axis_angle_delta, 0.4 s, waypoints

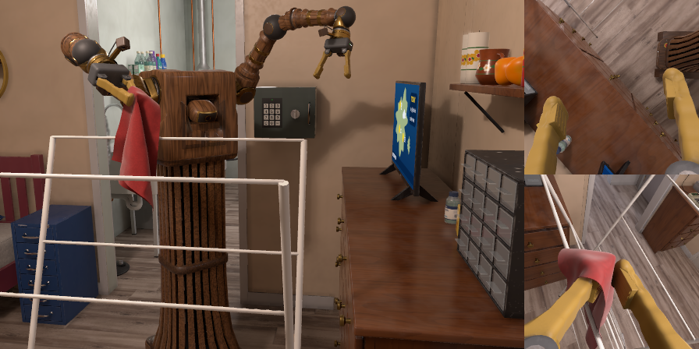R 699 -495 1380, 85 18 -50, 22 -97 4, 1. L 581 246 1433, 13 -39 -91, -96 -29 -1, 100. Camera 1733 -894 1427, -79 58 -20, 59 80 -1

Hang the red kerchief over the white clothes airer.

right position: -6.1 5.9 -5.3; rotation: -0.83 -0.50 0.24 9.1; gripper: 0.0
left position: 0.0 0.0 0.0; rotation: -0.26 -0.91 0.33 0.1
